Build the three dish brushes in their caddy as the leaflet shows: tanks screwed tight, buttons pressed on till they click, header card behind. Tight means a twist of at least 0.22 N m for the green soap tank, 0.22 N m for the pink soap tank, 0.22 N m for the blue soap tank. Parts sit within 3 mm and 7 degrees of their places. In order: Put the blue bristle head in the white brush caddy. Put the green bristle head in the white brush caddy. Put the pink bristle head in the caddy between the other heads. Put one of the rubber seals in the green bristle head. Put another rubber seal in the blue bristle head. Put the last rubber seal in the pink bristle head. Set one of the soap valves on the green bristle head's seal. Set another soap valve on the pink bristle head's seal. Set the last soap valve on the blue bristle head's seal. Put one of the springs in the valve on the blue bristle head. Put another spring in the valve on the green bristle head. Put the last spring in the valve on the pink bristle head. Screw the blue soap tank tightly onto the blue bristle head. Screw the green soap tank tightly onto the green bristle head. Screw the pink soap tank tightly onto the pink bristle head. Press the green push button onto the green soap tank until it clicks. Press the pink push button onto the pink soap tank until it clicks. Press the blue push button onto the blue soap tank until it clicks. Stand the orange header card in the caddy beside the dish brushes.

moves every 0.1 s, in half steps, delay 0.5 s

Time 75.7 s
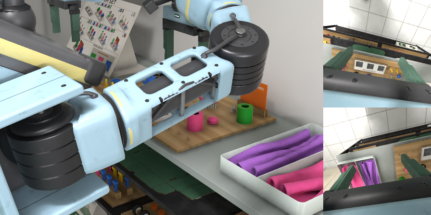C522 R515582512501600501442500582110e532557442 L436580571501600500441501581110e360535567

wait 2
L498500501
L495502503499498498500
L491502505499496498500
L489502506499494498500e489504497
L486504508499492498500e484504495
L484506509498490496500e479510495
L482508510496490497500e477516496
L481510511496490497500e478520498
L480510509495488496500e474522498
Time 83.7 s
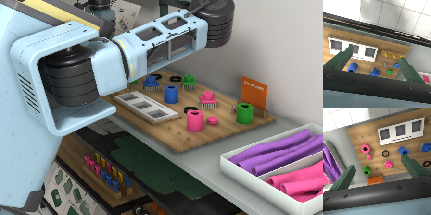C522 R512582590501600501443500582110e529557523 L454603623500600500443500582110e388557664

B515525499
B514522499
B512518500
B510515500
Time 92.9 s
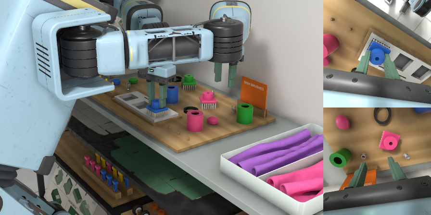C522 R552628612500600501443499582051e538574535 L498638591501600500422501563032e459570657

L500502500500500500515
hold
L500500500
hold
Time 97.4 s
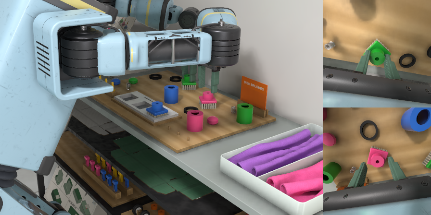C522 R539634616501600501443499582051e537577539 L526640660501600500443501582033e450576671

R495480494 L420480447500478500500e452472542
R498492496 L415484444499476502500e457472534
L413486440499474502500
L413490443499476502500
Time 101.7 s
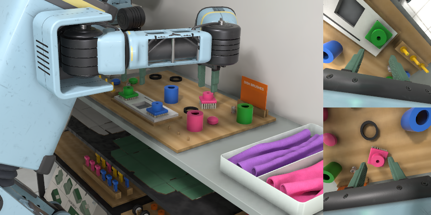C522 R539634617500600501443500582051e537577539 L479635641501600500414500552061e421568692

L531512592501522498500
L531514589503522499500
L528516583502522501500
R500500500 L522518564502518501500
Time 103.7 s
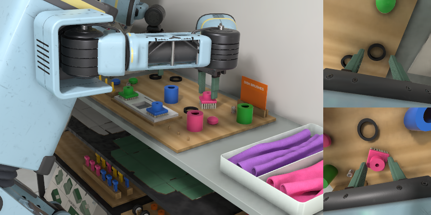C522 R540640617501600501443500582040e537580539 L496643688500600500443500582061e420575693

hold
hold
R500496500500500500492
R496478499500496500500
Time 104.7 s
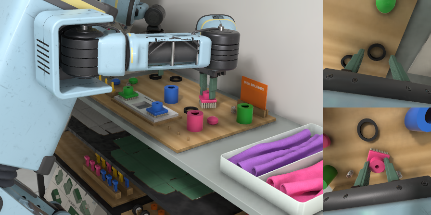C522 R539638617501600501442500581033e537578539 L496643688500600500443500582061e420575693

R396492485499478502500
R396502485500478500500
R398512486500478500500
R407526487499478502500
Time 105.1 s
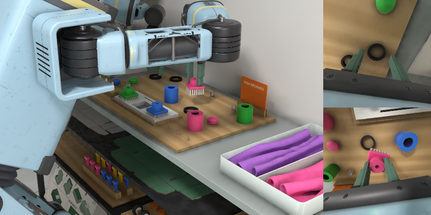C522 R523627615501600501430500572033e537572539 L496643688500600500443500582061e420575693

R421536487499478502500
R452538492500482500500
R481534496500488500500 L500500500
R494522498
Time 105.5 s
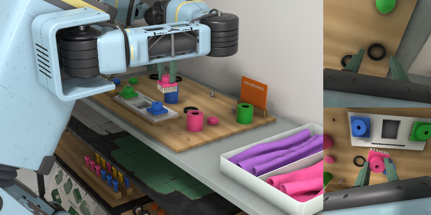C522 R501626611501600501419500559033e535572544 L496643688500600500443500582061e420575693

hold
hold
hold
R502502501
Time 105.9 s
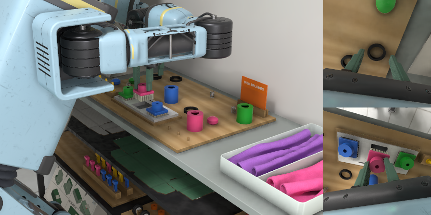C522 R487633609501600500412501547033e533577548 L496643688500600500443500582061e420575693

R502506501502500501500
R502510501
R502510501
R500510500
R500510500
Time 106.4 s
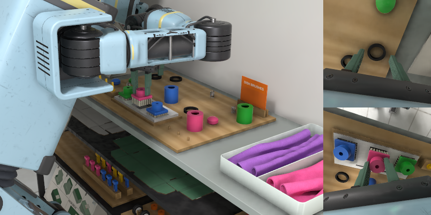C522 R486635609501600500411501546033e533577548 L496643688500600500443500582061e420575693

R500510500
R500510500
R500510500
R500506500
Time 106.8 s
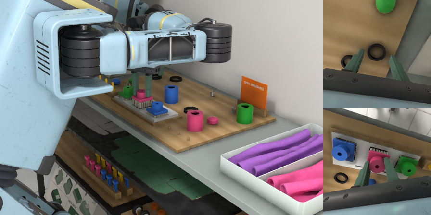C522 R487637609500600501411500545033e533579548 L496643688500600500443500582061e420575693

R500504500
hold
hold
L501508498
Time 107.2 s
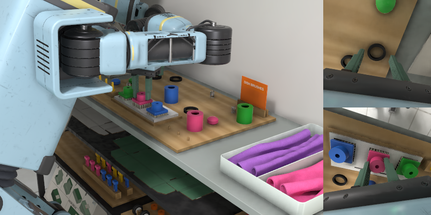C522 R487640609500600501411500545033e533580548 L496643688500600500443500582061e420575693

L501514498498502499500
L501518498
L500516500501500498493
L500514500
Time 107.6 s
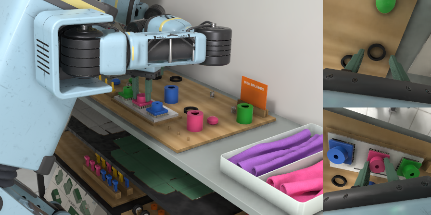C522 R487640609500600501411500545033e533580548 L496643688500600500443500582061e420575693

L500508500
L500504500
hold
R500500500500500500515 L500500500500500500487
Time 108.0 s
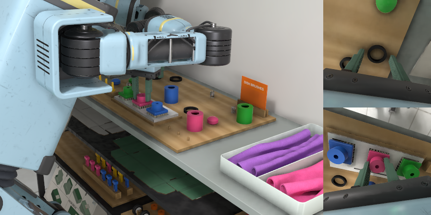C522 R487640609500600501411500545033e533580548 L496647688501600500443501582061e420576693

hold
hold
hold
R500490500 L497492493
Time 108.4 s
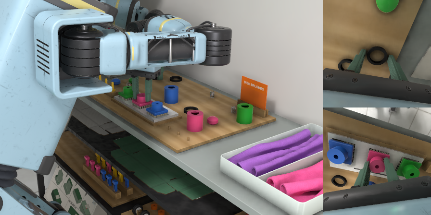C522 R487640609500600501411500545033e533580548 L496648688501600500443500582054e420577693

R500470500 L494480481
R520460499500508500513 L485470458501500498500
R552462495500520500500 L476468433502500497500e480474508
R577478490500528500500e520482453 L472468417502500497500e481472506
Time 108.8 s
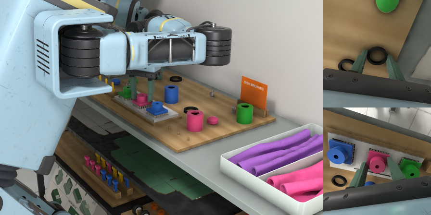C522 R487640609500600501411500545048e533580548 L496648688501600500443500582046e420577693

R590500489500528500500e520492450 L470470414502500497500e486478503
R593518491500528500500 L469472411501500496500e494484501
R591528492500530500500 L467476410501500496500e501484498
R583532492500530500500 L467476410502500497500e512482494
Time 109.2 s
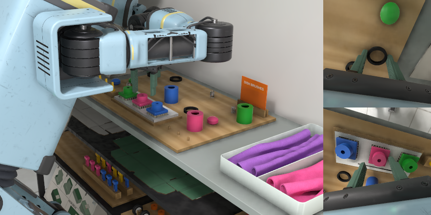C522 R492633609500600501414500552061e535576545 L493642679503600502443500582046e417573694

R576534492500528500500 L467476410502500497500e518482491
R558534494500524500500 L469480411502500497500e525482488
R537532496498518499500 L467484410502500497500
R517518500499512497500 L468486412502500497500
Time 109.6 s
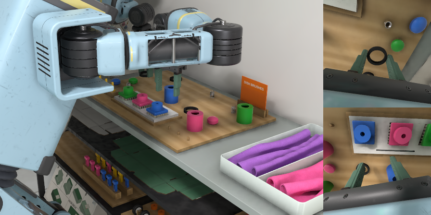C522 R511635607500600501428499569061e539577534 L486636660506600504443500582046e415569694

L469494418502500497500
R500502500 L477504435502500497500
L486518461
L494520484
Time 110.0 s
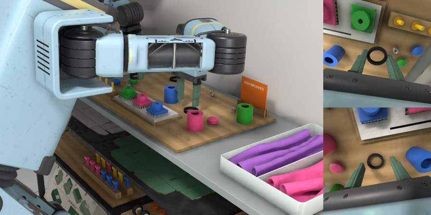C522 R525643605500600500442500581061e540580530 L478632640509599507443500582046e421565692

hold
hold
L500500500501500498500
hold
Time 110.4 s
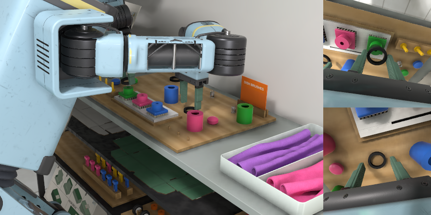C522 R525644605501600500444500583061e539581530 L473633626511599509443499582046e429565687

hold
L502502501
L502508501
L502512501
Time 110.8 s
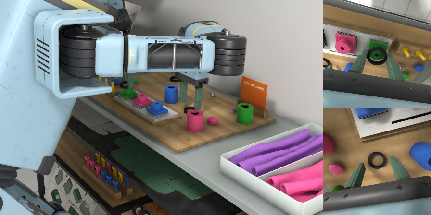C522 R525644605501600501444500583061e539581530 L473634626512599509443499582046e429566687

L502508501
hold
L503500502
L507502505
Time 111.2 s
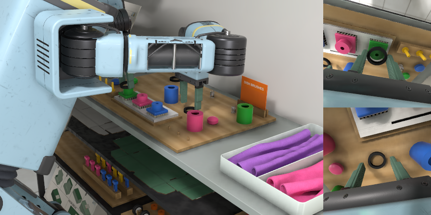C522 R525644605501600501444500583061e539581530 L473635626512599509443499582046e430567687

L505502503498500503500e500496500
L502504501494500508500e500498500
L500506500492500512500
L500510500488500514500
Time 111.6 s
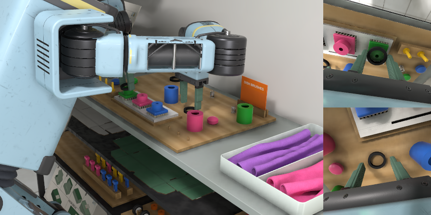C522 R525644605501600501444500583061e539581530 L473636626512599509443499582046e430567687

L498512499492500512500
L498512499495500507500
L498510499
L498510499
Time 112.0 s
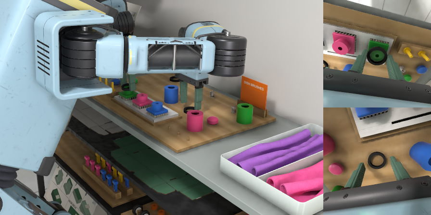C522 R525644605501600501444500583061e540581530 L474637626507600505443499582046e430568687

L500510500
L500506500
L500502500
L500500500
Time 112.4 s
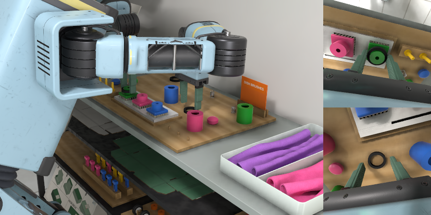C522 R525644605501600501444500583061e540581530 L474639626501600501443500582046e429570688

hold
hold
hold
hold
hold
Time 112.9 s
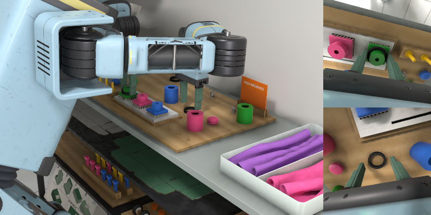C522 R525644605501600501444500583061e540581530 L474640626501600501443500582046e430571688

R500506500
R502514501
R503520499
R500518500501500498493
R500514500
R500508500
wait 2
R500500500500500500487 L500500500500500500514
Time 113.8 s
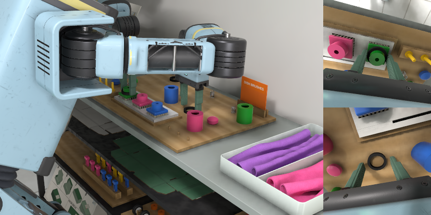C522 R526647605501600501444500583061e539583530 L474640626501600501443500582046e430571688

hold
hold
hold
R495490497 L502490504
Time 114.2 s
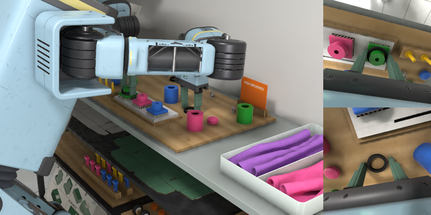C522 R525648605502600501444500583054e539584530 L474640626501600501443500582046e430571688

R486472493501500498500 L506472509
R470454484502500497500 L521466529
R446444473503500495500 L542472556
R432442465505500493500 L555484575
